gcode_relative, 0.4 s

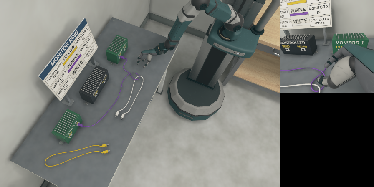R 443 -446 110, 73 -9 -68, -12 -99 0, 15, tips 15 26 124, 16 69 126, 7 43 74. Base. Camera 1293 -101 1454, -43 -17 -89, -43 90 3

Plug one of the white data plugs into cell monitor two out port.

M100 (base) 27.3 0.0 0.0
